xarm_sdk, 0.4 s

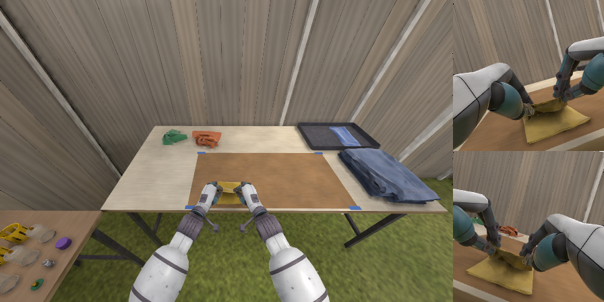R 569 -62 856, 60 37 -71, 77 0 64, 0, tips 21 53 153, 36 64 155, 5 66 155. L 570 33 853, 58 -41 -70, -77 0 -64, 0, tips 19 -51 154, 25 -68 156, 6 -66 155. Base. Head 0 42. Camera 118 0 1551, 74 0 -67, 0 -100 0
right.set_servo_cartesian([569.1, -62.4, 855.5, 138.0, -16.5, 104.4])
right.set_gripper_position(0)
right.move_thumb(21.1, 53.4, 153.0)
right.move_index(35.9, 63.6, 155.3)
right.move_middle(5.3, 65.6, 154.7)
left.set_servo_cartesian([570.1, 33.5, 853.2, -137.5, -18.1, -106.2])
left.set_gripper_position(0)
left.move_thumb(19.1, -51.3, 154.0)
left.move_index(25.4, -68.2, 155.8)
left.move_middle(5.8, -65.8, 154.6)
base.move(0.0, 0.0, 0.0)
head.move(-0.1, 42.0)

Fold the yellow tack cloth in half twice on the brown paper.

right.set_servo_cartesian([568.8, -63.8, 855.4, 137.9, -16.5, 104.5])
right.move_thumb(24.9, 78.9, 141.6)
right.move_index(28.6, 44.8, 146.9)
right.move_middle(6.4, 55.8, 149.7)
left.set_servo_cartesian([570.1, 32.8, 852.7, -137.5, -18.0, -106.2])
left.move_thumb(24.7, -80.5, 141.5)
left.move_index(28.5, -46.4, 147.5)
left.move_middle(6.6, -57.9, 149.9)
head.move(-0.1, 41.9)
